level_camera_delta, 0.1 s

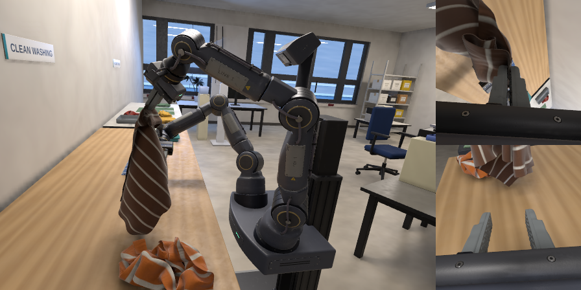R -234 369 971, 5 34 -94, -100 -1 -6, 42. L -194 98 733, -53 72 45, -70 -67 24, 3. Base. Camera 1318, 2 28 96, 100 -7 0

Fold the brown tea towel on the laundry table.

R509501501498503500500 L507499501502513503497 B500500500
